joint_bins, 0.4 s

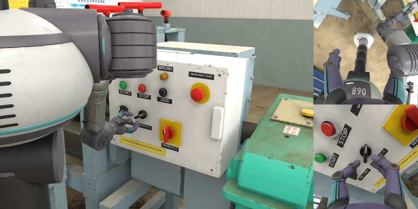R joints 81 -10 1 72 -124 -87 -47, 428 -243 954, 71 -71 0, -44 -43 -79, 19, tips 0 -15 95, 8 15 97, -8 15 97. L joints 129 7 82 88 129 89 -12, 275 -23 1220, 0 0 -100, 0 -100 0, 83, tips 0 50 96, 8 -49 97, -8 -49 97. Torso joints 448. Camera -440 -129 1280, 93 -21 -30, -21 -98 2

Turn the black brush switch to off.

127 132 126 122 125 132 135 68 128 128 128 128 128 128 128 128 128 128 128 128 128 128 128 128 255 128 128 128 128 128 128 128 128 128 128
